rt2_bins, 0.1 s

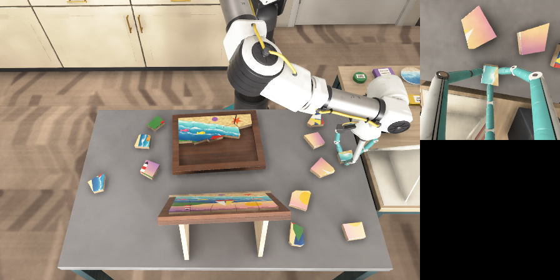R 533 -41 838, 0 0 -100, -63 78 0, 36, tips 0 -24 199, 22 14 199, -21 12 199. Base. Camera 767 -687 1734, -48 29 -83, 53 85 -2

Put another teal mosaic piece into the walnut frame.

0 128 128 133 128 128 128 223 128 128 128 128 128 128 128 128 128 128 128 128
